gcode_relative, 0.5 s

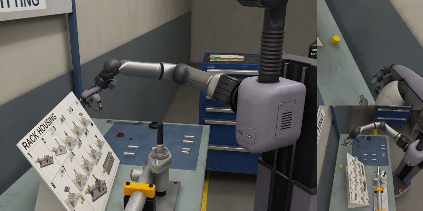R 489 -496 129, -1 0 -100, 95 -31 -1, 19, tips 13 17 90, 14 60 91, 5 36 62, -9 34 55. Base. Camera 782 759 572, -41 -86 -31, -90 43 -1

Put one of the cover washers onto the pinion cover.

G91 G1 X30.8 Y-64.2 Z-64.9 A0.3 B0.0 C-1.2 S11.3
M100 (thumb) 1.3 4.7 -0.6
M100 (index) 1.4 -5.0 -0.8
M100 (middle) -0.3 -0.1 -1.0
M100 (ring) 0.0 0.0 -1.3
